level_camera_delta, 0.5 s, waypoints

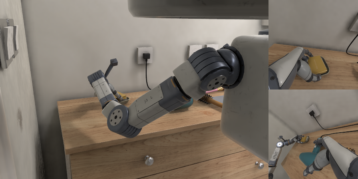R 253 258 968, -78 31 -55, -54 12 83, 96, tips 15 -12 123, 21 106 124, 4 106 125, -13 107 122, -28 104 102. L -90 341 996, 55 70 46, 63 1 -78, 47, tips 16 -5 124, 15 -88 125, 6 -45 62, -10 -43 56, -22 -42 50. Camera 1234, 0 30 95, 100 0 0

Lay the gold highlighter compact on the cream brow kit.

L500500500500500500516t499511500i500489500m500501510r500502508l500502505
